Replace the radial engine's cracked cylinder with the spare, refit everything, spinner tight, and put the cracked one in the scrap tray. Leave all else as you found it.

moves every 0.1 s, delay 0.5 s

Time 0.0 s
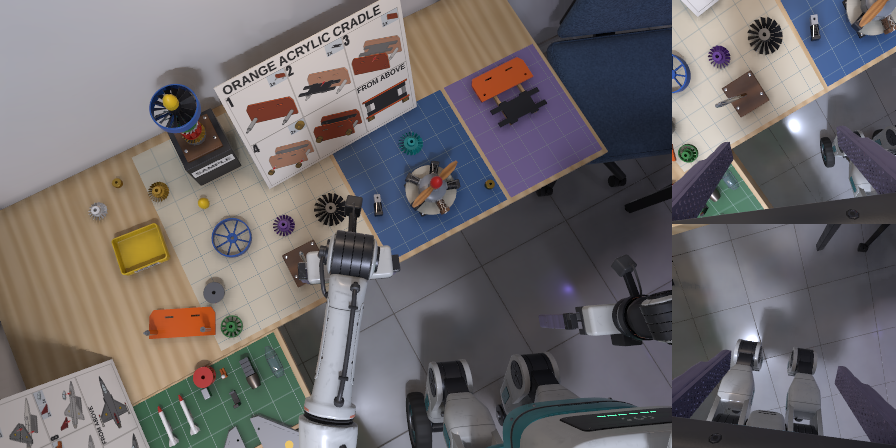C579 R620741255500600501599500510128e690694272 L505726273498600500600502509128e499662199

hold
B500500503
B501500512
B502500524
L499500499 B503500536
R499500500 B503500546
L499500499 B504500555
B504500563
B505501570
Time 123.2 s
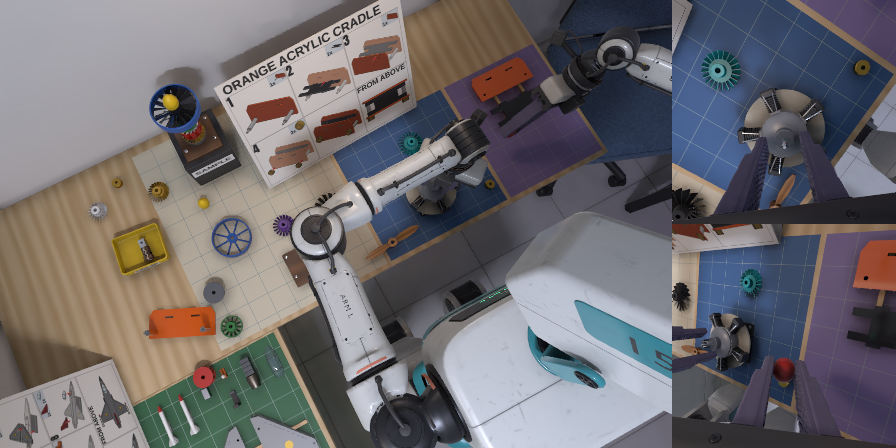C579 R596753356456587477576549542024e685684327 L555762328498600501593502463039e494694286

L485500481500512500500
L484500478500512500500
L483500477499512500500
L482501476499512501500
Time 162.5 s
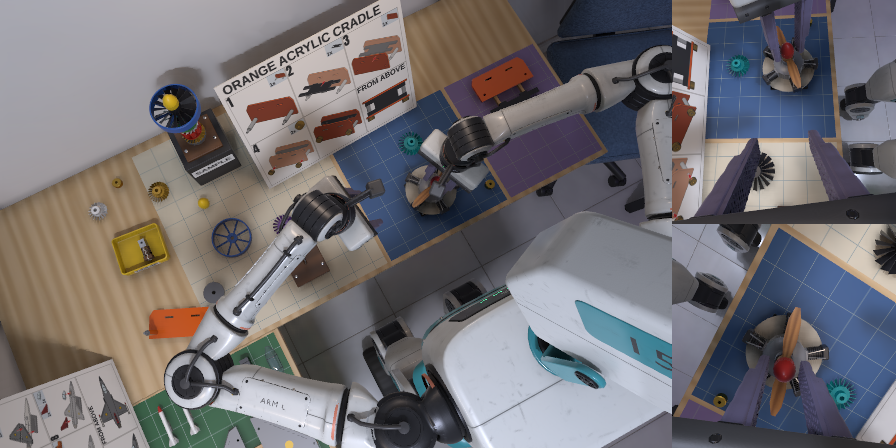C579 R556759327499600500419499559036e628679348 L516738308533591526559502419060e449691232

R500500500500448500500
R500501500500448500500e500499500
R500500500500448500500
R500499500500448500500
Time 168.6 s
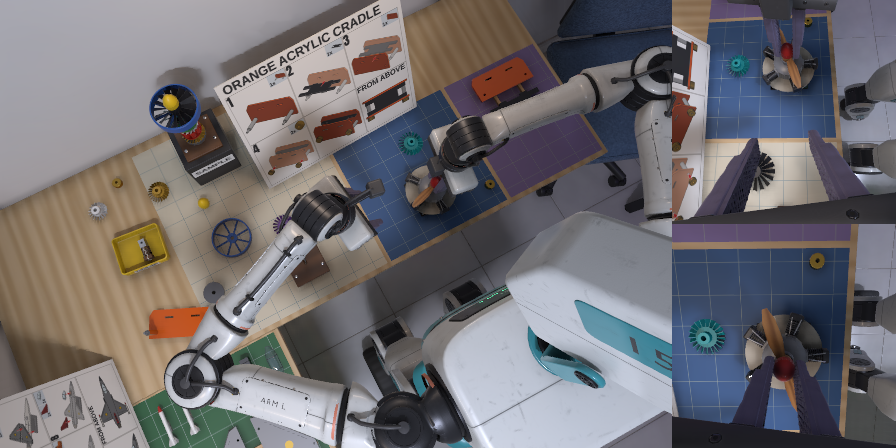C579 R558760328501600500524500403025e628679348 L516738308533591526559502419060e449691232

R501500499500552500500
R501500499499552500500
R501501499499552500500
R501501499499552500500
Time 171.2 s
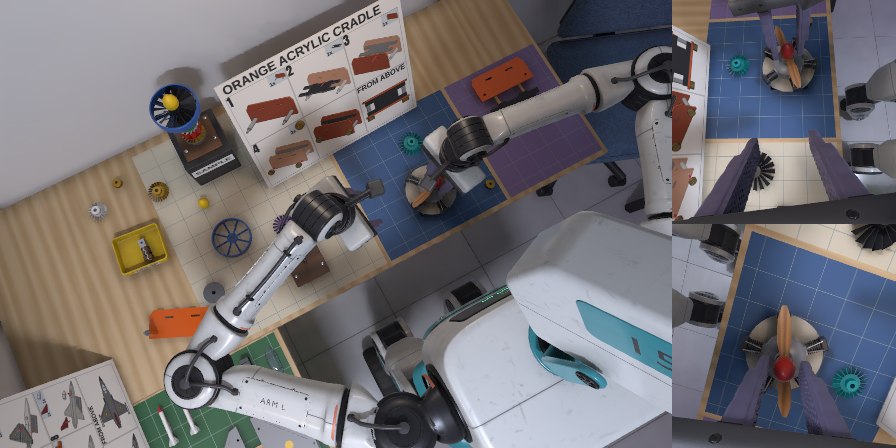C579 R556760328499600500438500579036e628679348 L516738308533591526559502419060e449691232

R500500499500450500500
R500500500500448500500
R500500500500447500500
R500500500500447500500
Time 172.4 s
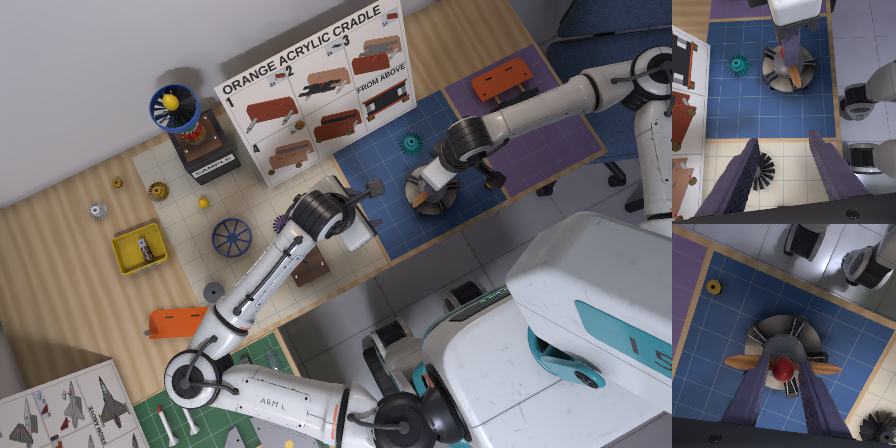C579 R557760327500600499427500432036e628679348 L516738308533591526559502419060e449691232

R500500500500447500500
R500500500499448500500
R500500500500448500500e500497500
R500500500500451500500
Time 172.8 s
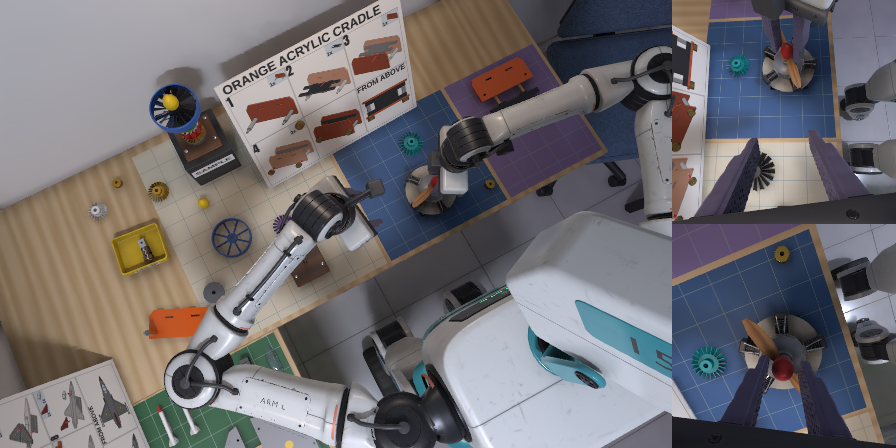C579 R557760327501600500508500400036e628679348 L516738308533591526559502419060e449691232

R499500500500457500500
R500501500500469500500
R500500500500481500500
R500500500500491500500
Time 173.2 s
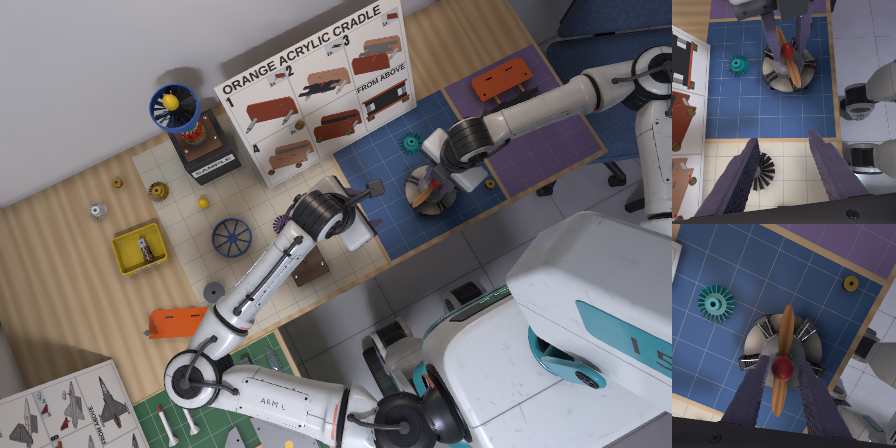C579 R558760328500600500577500436036e628679348 L516738308533591526559502419060e449691232

hold
hold
R500500500500500500463
hold
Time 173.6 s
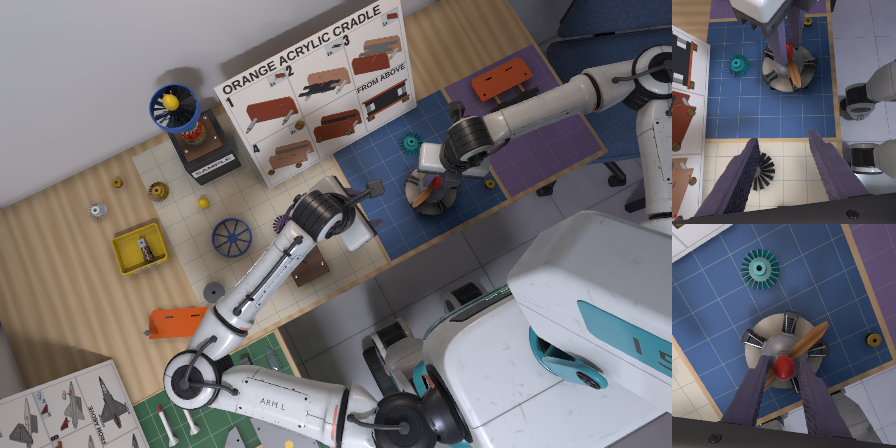C579 R557760328500600500600500494036e628679348 L516738308533591526559502419060e449691232

hold
hold
hold
hold
hold
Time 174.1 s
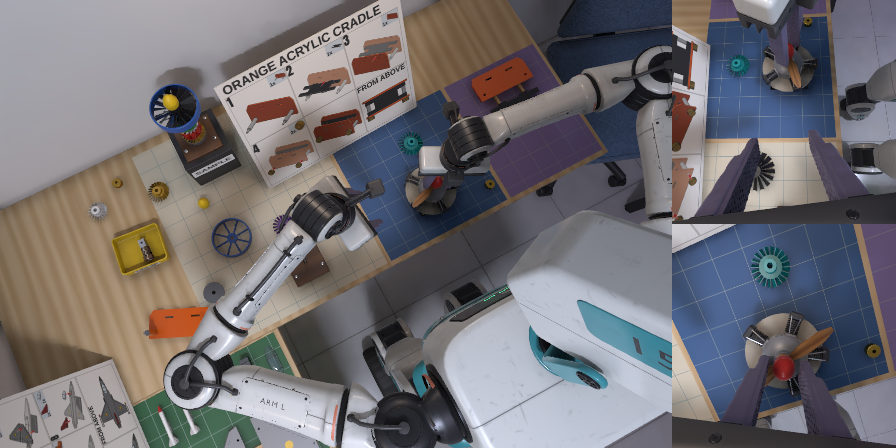C579 R557760328500600500600500502036e628679348 L516738308533591526559502419060e449691232

hold
R500499500500504500500
R500499499500508500500
R500499499500514500500
R500499499500522500500
R500499499500530500500
R499499499500537499500
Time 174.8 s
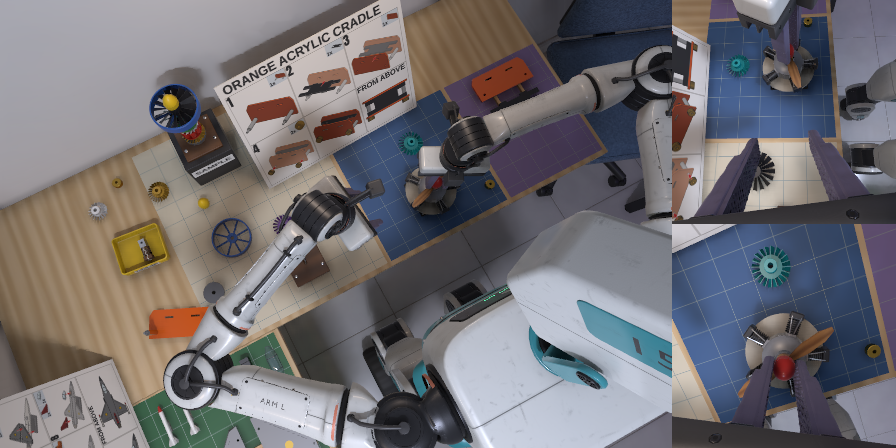C579 R557760328500600500600500502025e628679348 L516738308533591526559502419060e449691232

R499499500500544499500
R500499500500548500500
R500499500500550500500e500499500
R500499500500550500500
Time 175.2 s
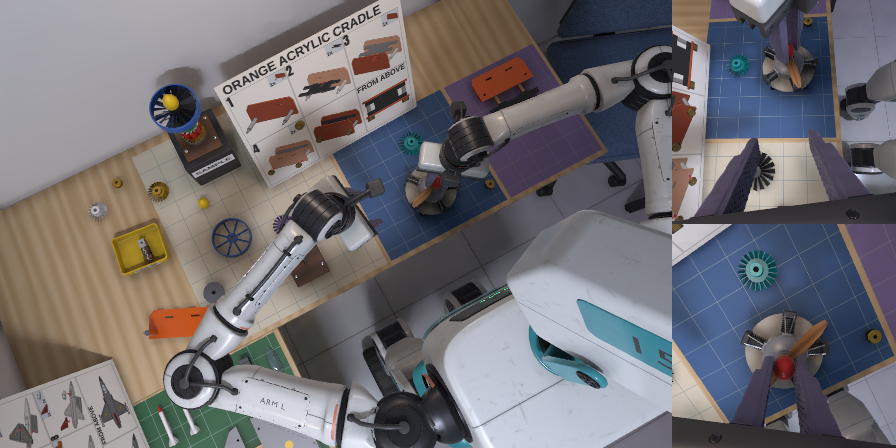C579 R557760328500600500598500480025e628679348 L516738308533591526559502419060e449691232

R500499500500550500500
R500499500500550500500e500499500
R500499500500546500500
R501499500500541500500
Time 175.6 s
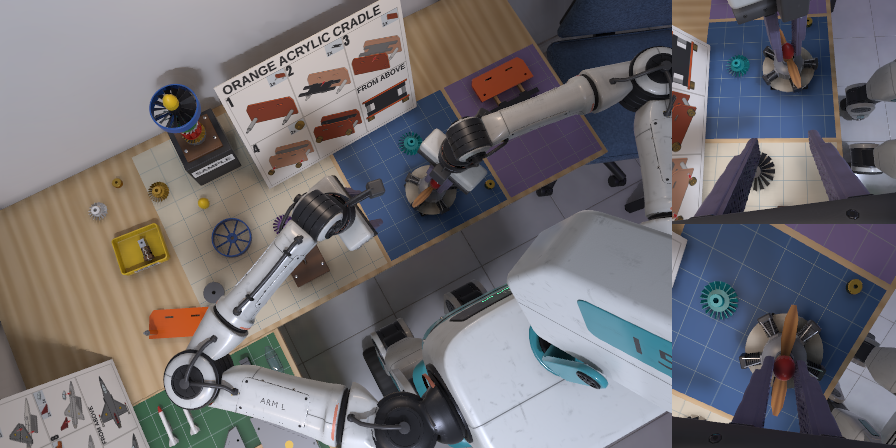C579 R557760328501600500567500426025e628680348 L516738308533591526559502419060e449691232

R500500500500534500500
R500500499500526500500
R500500499500517500500
R500500499500511500500
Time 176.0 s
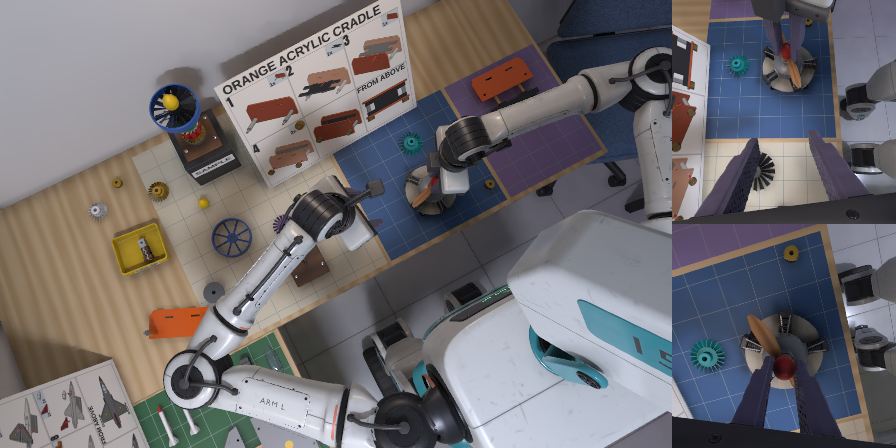C579 R557760327501600500498500400025e628680348 L516738308533591526559502419060e449691232

hold
hold
hold
R500500499500504500500
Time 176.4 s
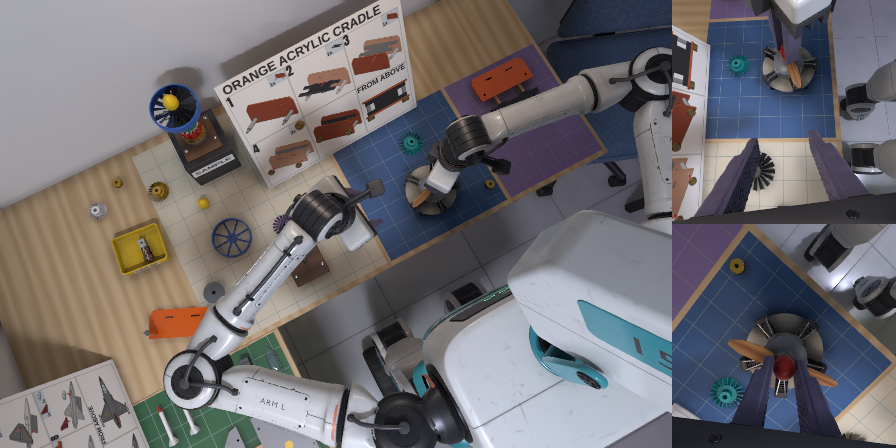C579 R557760327500600500448500414025e628680348 L516738308533591526559502419060e449691232

R500500499500509500500
R500500499500513500500
R500500499500516500500e500497500
R501500499500515500500
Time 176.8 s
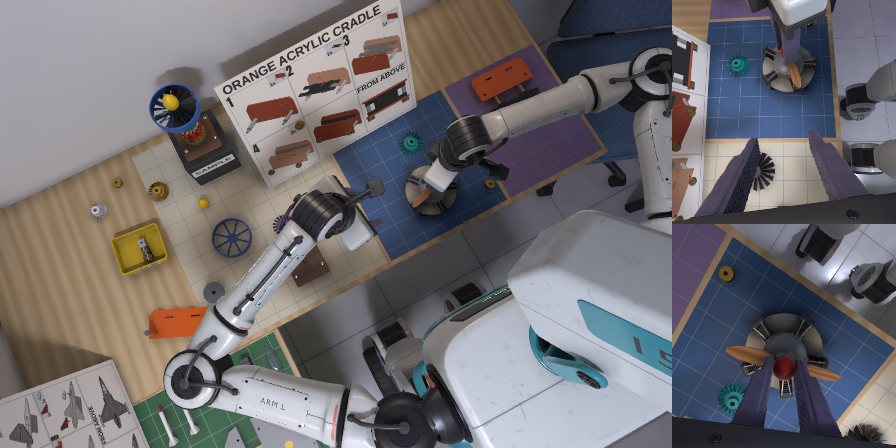C579 R557760327500600499440500420025e628680348 L516738308533591526559502419060e449691232

R501500499500511500500
R501500499500506500500
hold
hold
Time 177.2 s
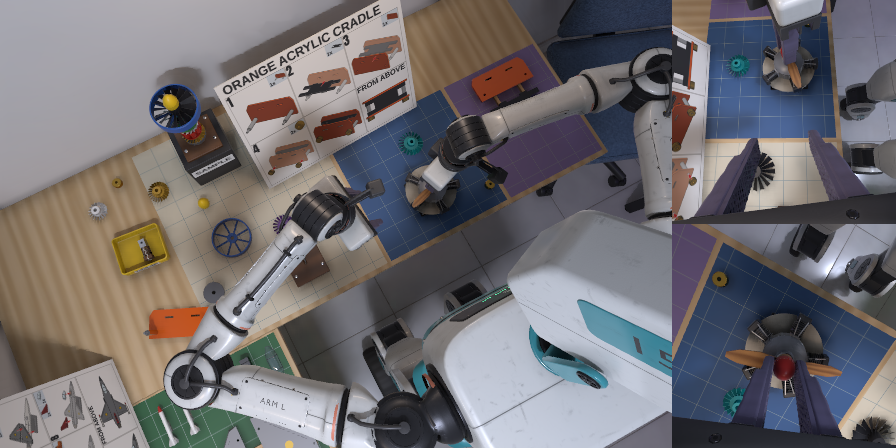C579 R557760327500600499431500427025e628680348 L516738308533591526559502419060e449691232

R500500499500505500500
R500500499500510500500
R500500499500514500500
R500500499499517500500
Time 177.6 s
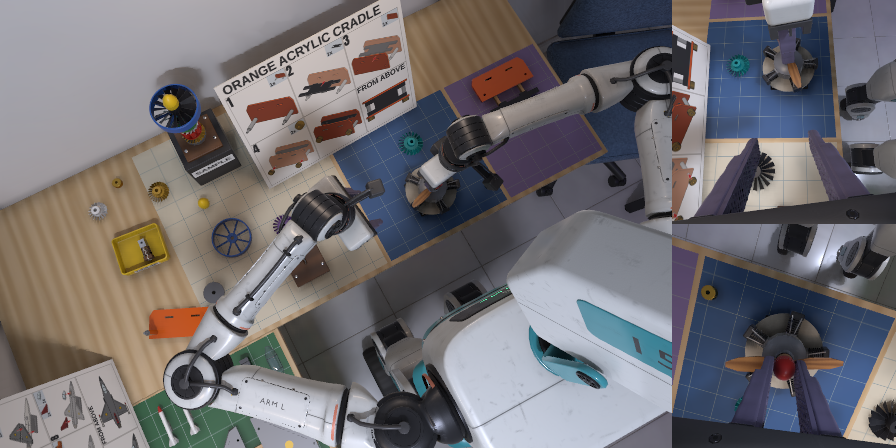C579 R557760328500600500421500439025e628680348 L516738308533591526559502419060e449691232

R500500500499515500500
R499500500500512500500
hold
R500500500500502500500
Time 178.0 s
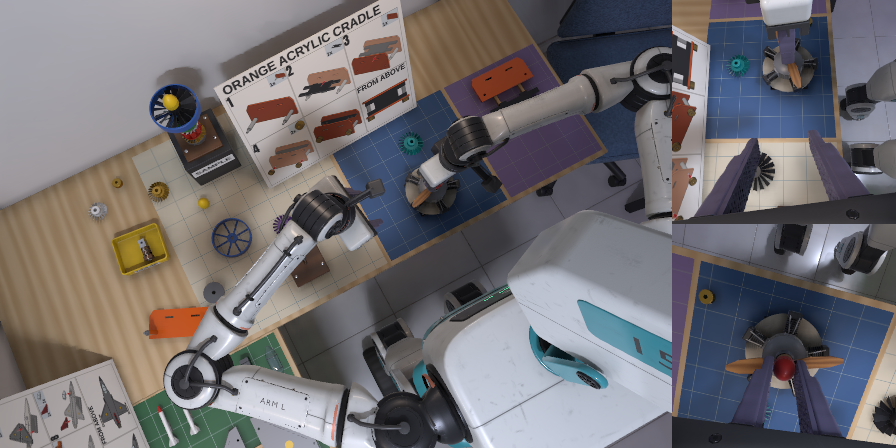C579 R557760327500600500417500445025e628680348 L516738308533591526559502419060e449691232

hold
hold
R500500500500503500500
R500500500500507500500
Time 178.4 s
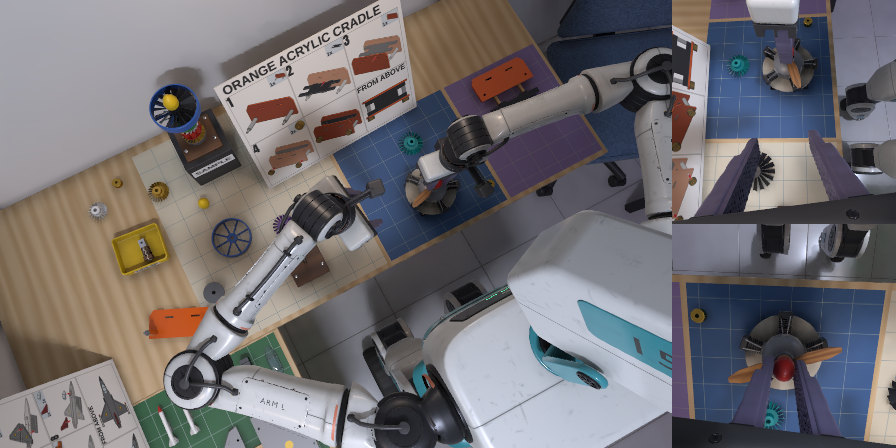C579 R557760327500600499407500464025e628680348 L516738308533591526559502419060e449691232

R500500500500510500500
R500500500500513500500
R500500500500512500500
R500500500500510500500
hold
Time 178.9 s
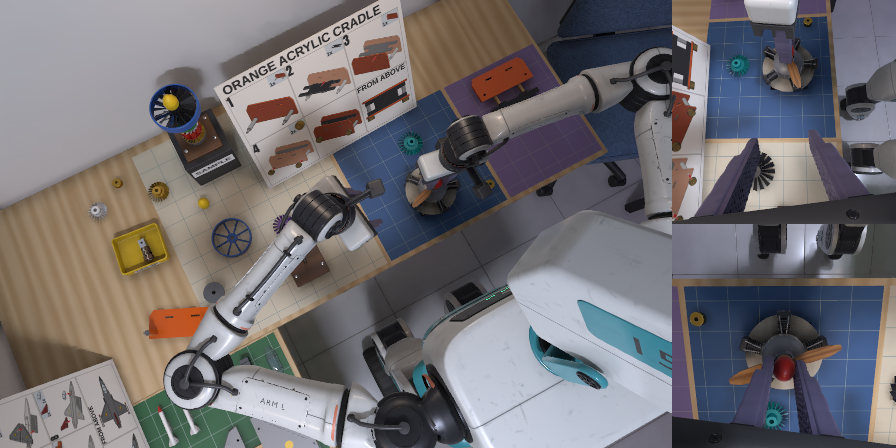C579 R557760327500600499406500467024e628680348 L516738308533591526559502419060e449691232

hold
R500500500500502500525
hold
hold
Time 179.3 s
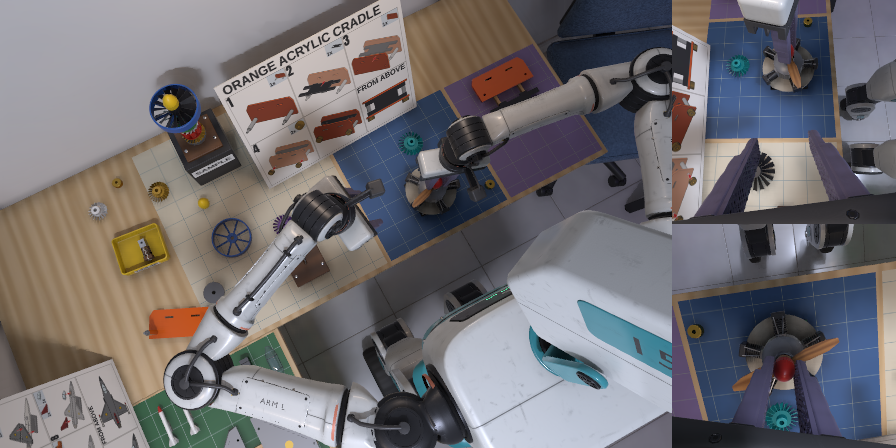C579 R556760327500600499402500480025e628680348 L516738308533591526559502419060e449691232

hold
hold
hold
hold
hold
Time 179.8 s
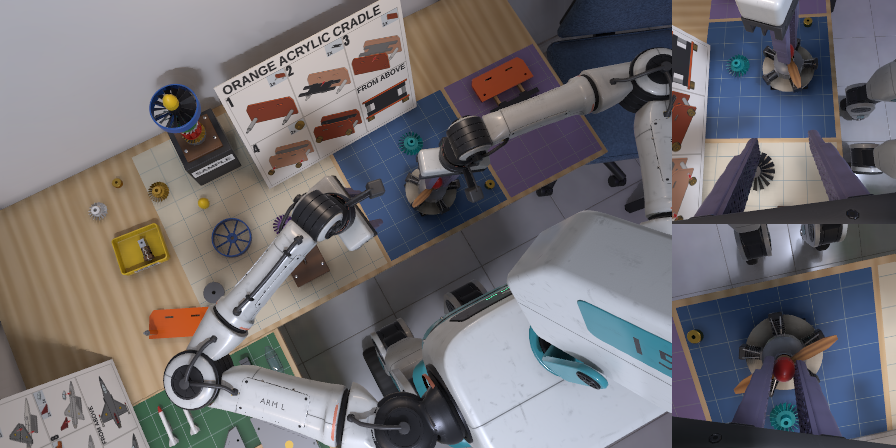C579 R556760327500600499401500485025e628680348 L516738308533591526559502419060e449691232

R500498500500500500540
R500495500500500500540
R500491500500500500540
R500488500500500500540
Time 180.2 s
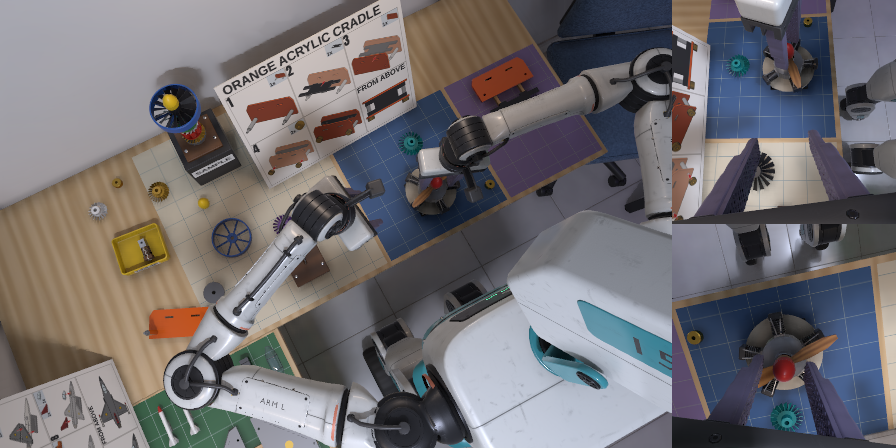C579 R556760327500600499401500486050e628680348 L516738308533591526559502419060e449691232

R500485500500500500540
R500482500500500500537
R502479501
R506477503e508485499
R511476506
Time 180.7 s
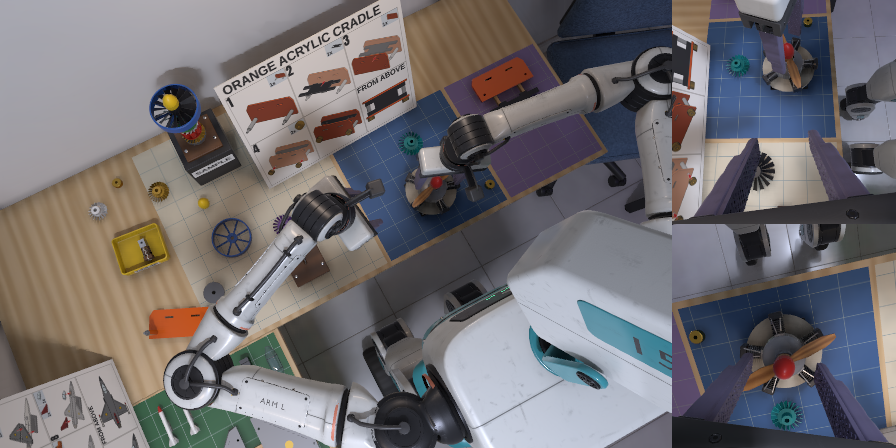C579 R556758327500600499401500486086e628679348 L516738308533591526559502419060e449691232

R515476508
R518476510
R520476511
R522478511
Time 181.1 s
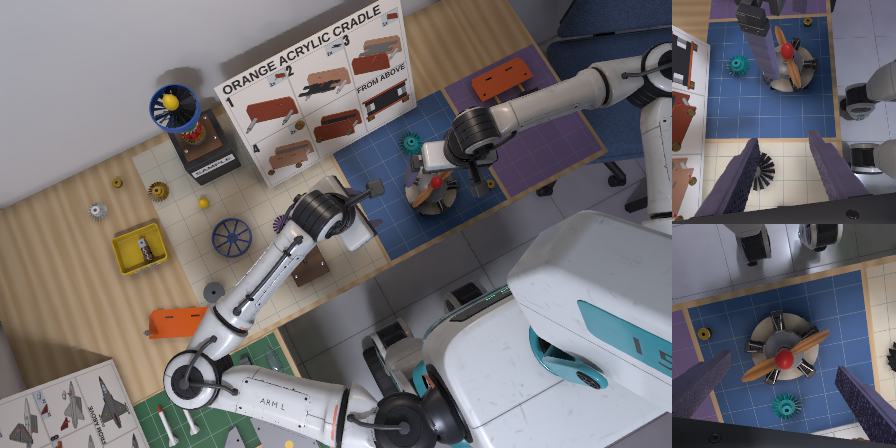C579 R557750327500600499401500486128e629676348 L516738308533591526559502419060e449691232

R523480512
R522483512
R521486511
R519490510
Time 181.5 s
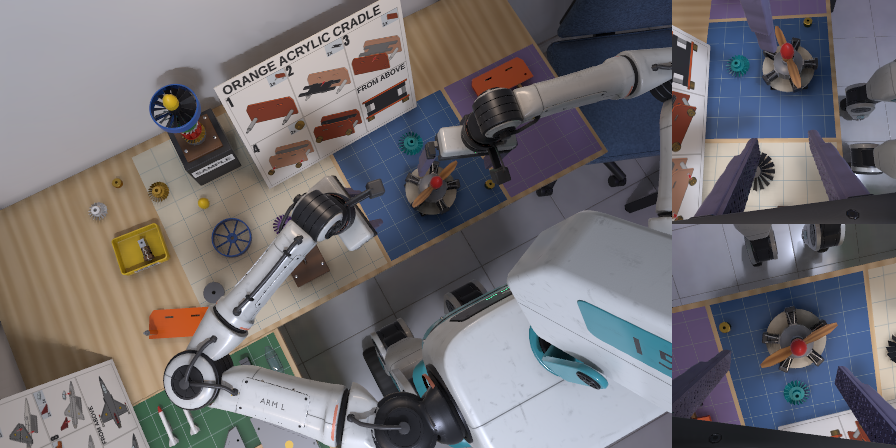C579 R563739331499600499401499486128e637670347 L516738308533591526559502419060e449691232

R517494508
R512497506
R508499505
hold
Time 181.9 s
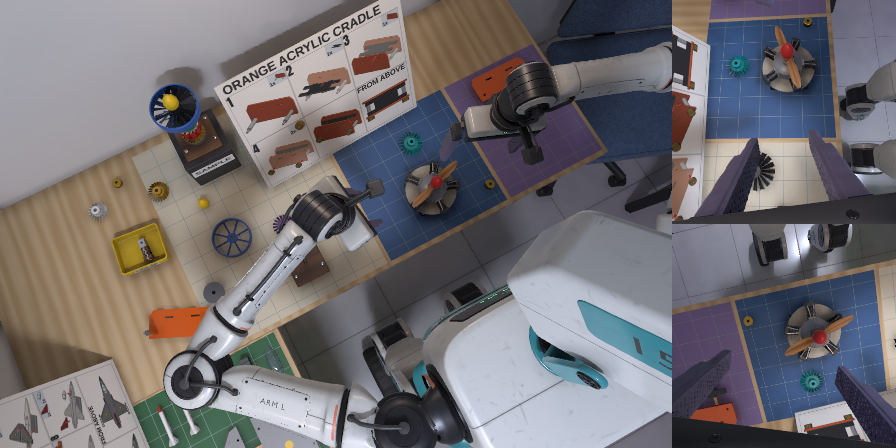C579 R573730336499600499401499486128e648667345 L516738308533591526559502419060e449691232

hold
R500501500
hold
hold
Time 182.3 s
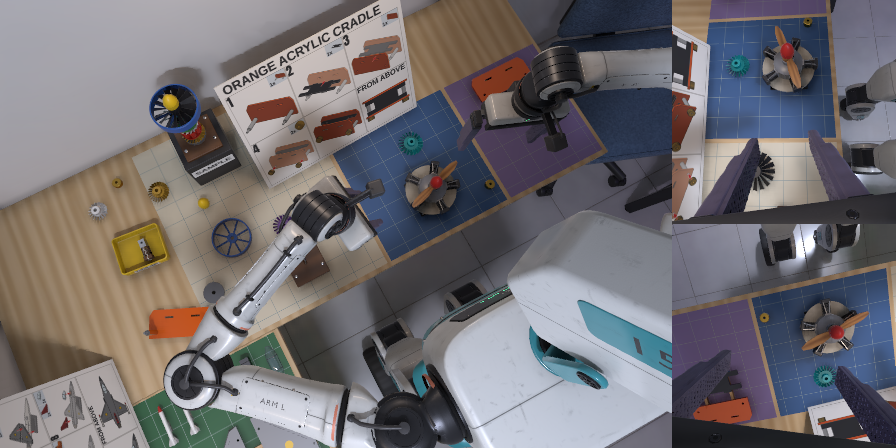C579 R580727340499600499401499486128e655667343 L516738308533591526559502419060e449691232

hold
hold
hold
hold
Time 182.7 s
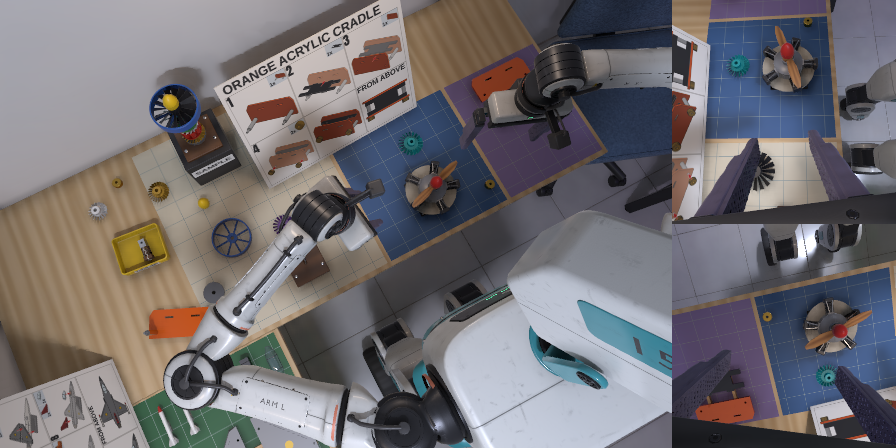C579 R581727340500600499401500486128e656668343 L516738308533591526559502419060e449691232

hold
hold
hold
hold
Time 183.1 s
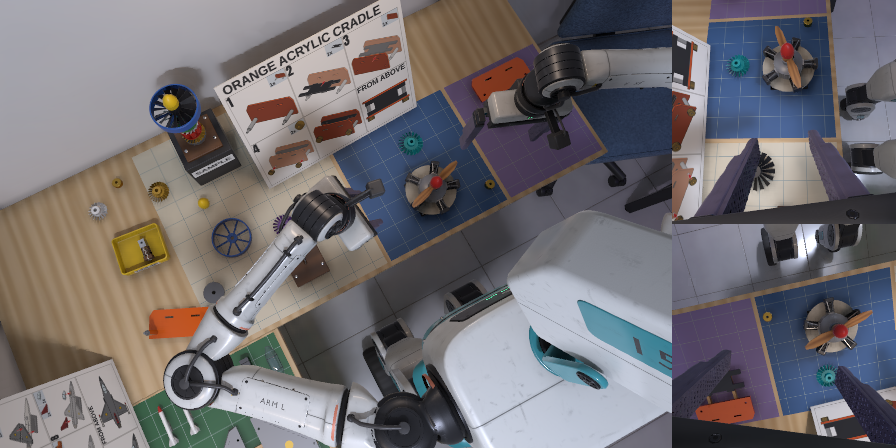C579 R581727340500600499401500486128e656668343 L516738308533591526559502419060e449691232

hold
hold
hold
hold
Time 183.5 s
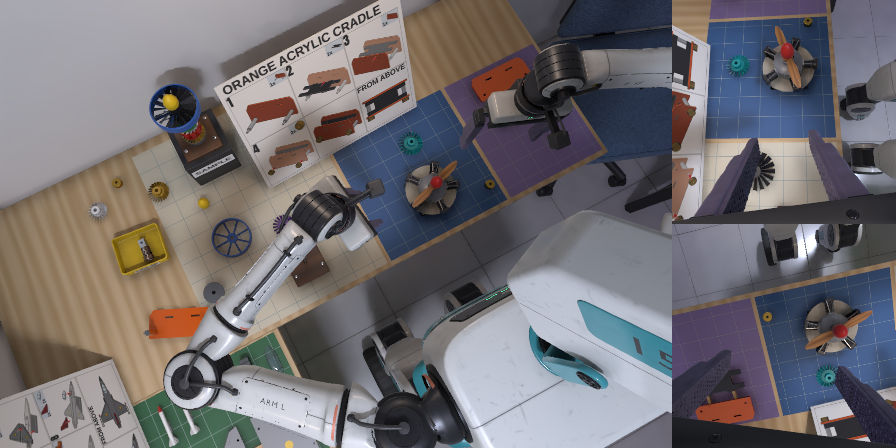C579 R581727340500600499401500486128e656668343 L516738308533591526559502419060e449691232

done
